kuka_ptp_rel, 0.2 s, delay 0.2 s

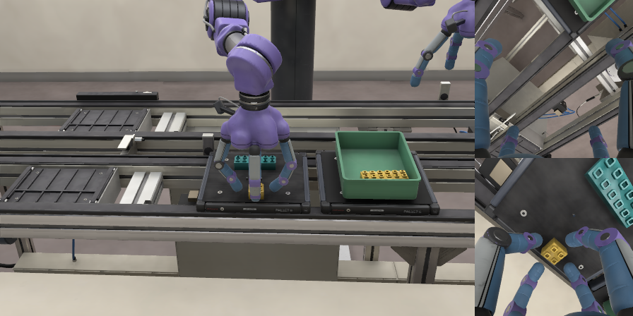R joints 55 14 42 49 -121 -37, 746 -430 61, 0 0 -100, 39 92 0, 56, tips 0 -38 179, 39 0 179, 0 38 178, -37 0 178. L joints 60 -16 55 58 -156 145, 732 87 210, 0 0 -100, -37 -93 0, 195, tips 0 110 179, 110 0 179, 0 -110 179, -110 0 179. Camera 1652 -776 652, -83 28 -48, 34 94 -3

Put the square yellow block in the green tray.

R: PTP_REL {A1 -0.17, A2 0.12, A3 0.00, A4 0.36, A5 0.42, A6 -0.25}
R: GRIP(53.8)
R: SET_thumb({thumb_x 0.0, thumb_y -3.5, thumb_z 1.6})
R: SET_index({index_x 4.6, index_y 0.0, index_z 1.8})
R: SET_middle({middle_x 0.0, middle_y 4.8, middle_z 2.1})
R: SET_ring({ring_x -5.3, ring_y 0.0, ring_z 2.1})
